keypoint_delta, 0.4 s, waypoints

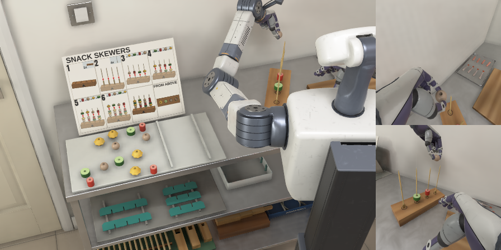R 497 1108 1365, -48 88 -2, -30 -14 94, 96, tips 15 -12 123, 21 106 124, 4 106 125, -13 107 122, -28 104 102. L 337 1012 1563, 49 87 -10, -21 0 -98, 11, tips 15 -28 124, 15 -65 126, 6 -44 66, -10 -42 59, -22 -40 53. Base. Camera 1261, -1 69 72, 100 1 0

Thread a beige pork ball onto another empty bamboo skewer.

R500500500 L508501501502499511497499490t500494499i501505499m500500500r500500500l500500500 B500500500
